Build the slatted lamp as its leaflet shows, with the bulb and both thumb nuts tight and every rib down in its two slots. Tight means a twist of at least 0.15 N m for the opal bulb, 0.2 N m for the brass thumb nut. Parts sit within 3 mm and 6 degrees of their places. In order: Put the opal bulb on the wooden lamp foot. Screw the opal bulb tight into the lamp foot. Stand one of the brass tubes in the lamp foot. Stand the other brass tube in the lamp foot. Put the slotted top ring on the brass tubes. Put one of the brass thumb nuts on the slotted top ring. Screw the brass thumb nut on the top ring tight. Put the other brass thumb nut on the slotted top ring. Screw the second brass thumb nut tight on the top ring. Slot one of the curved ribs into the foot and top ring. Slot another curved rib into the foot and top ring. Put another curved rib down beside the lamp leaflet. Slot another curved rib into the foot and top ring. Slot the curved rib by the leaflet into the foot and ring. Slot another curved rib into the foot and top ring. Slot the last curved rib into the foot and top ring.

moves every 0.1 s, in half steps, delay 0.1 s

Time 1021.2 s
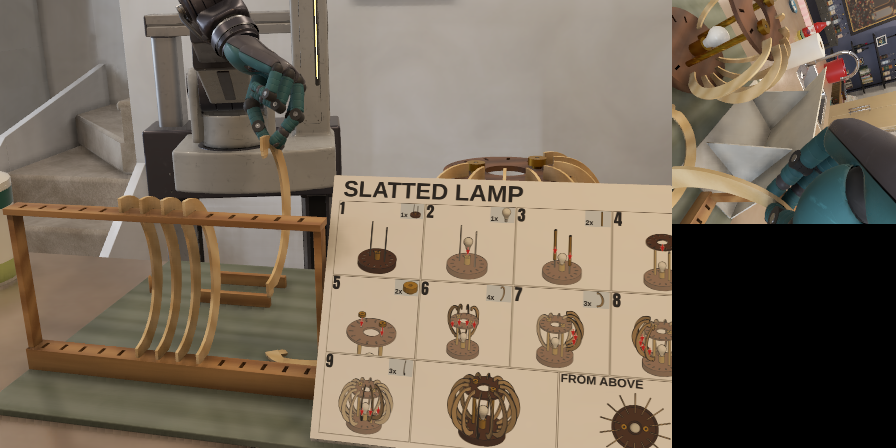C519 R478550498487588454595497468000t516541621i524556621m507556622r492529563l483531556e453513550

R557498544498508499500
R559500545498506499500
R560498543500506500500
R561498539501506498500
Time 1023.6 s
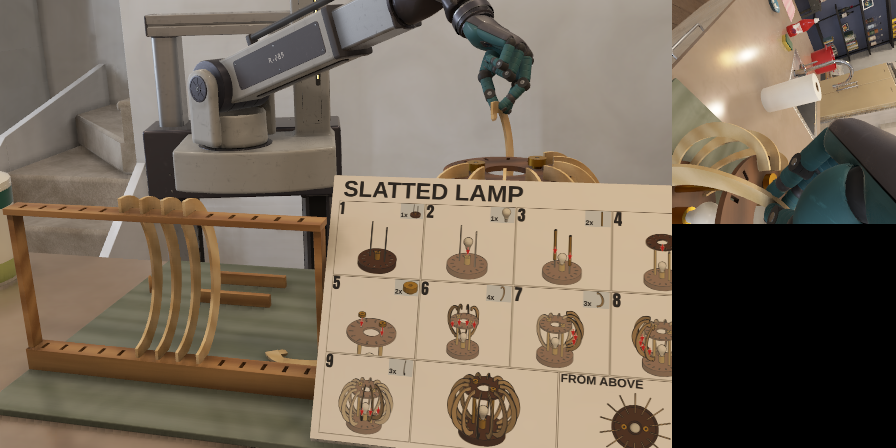C519 R562548537477587456584495445000t516541622i523556621m506556622r492529563l483531556e530512586

R563524494500512500500
R553536484501512498500
R532544478503508500500
R514544475503506500500
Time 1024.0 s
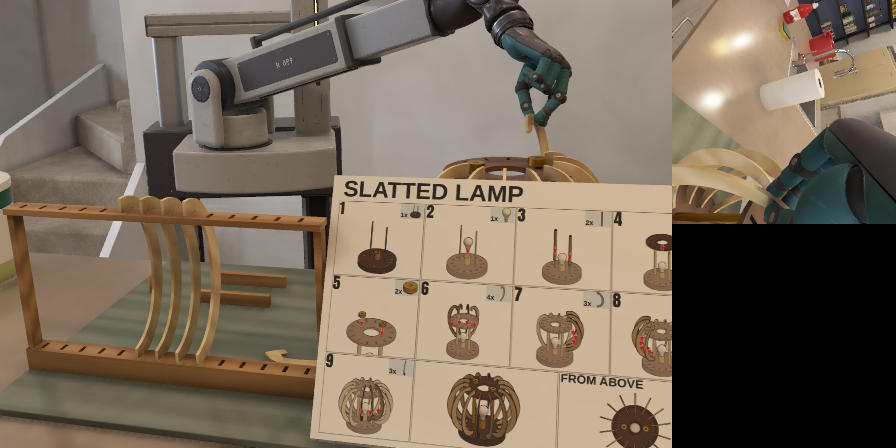C519 R573554534473587459579496439000t516541622i523556621m506556622r492529563l483531556e543517584

R495532475
R487520478
R486510483
R489504488
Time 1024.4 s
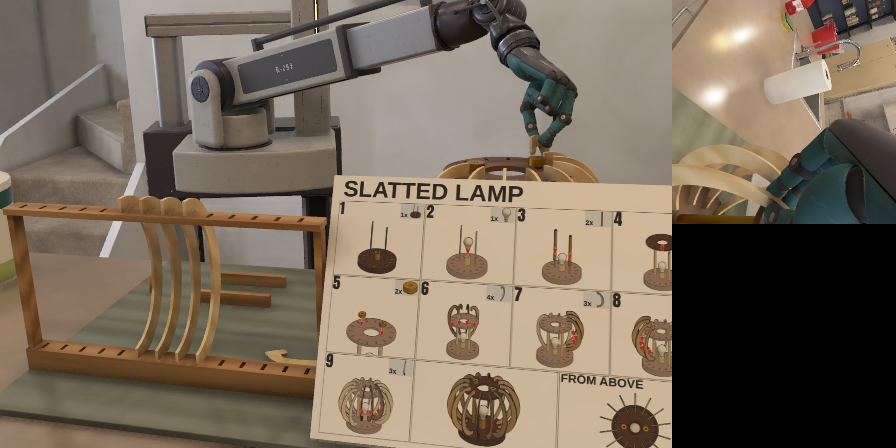C519 R572560530472587460578496438000t516541622i523556621m506556622r492529563l483531556e542521580

R492502494
hold
hold
hold
